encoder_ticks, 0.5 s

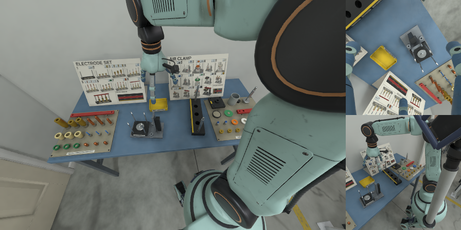R joints -12 2 93 -2 77 -77, 414 85 1195, 0 0 -100, 0 100 0, 142, tips 0 -82 147, 71 41 147, -71 41 147. Torso joints 280. Base. Head -24 54. Camera 39 180 1520, 53 -24 -81, -41 -91 0
1908,2075,3111,2029,2922,1167,142,0,-82,147,71,41,147,-71,41,147,280,0,0,2048,1775,2666

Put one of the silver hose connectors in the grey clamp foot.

1930,2055,3147,2024,2894,1216,121,0,-68,146,59,34,147,-59,34,147,280,0,0,2048,1775,2666
